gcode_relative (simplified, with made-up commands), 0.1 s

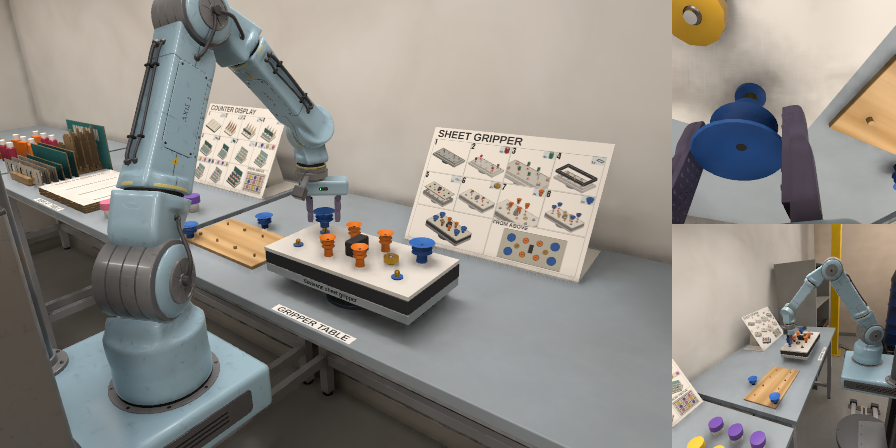R 501 89 982, 0 3 -100, -65 76 2, 47. Base. Camera -243 -644 1370, 69 62 -37, 66 -75 -4

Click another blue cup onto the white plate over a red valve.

G91 G1 X0.0 Y0.0 Z-4.1 A0.0 B0.0 C0.0 S32.2
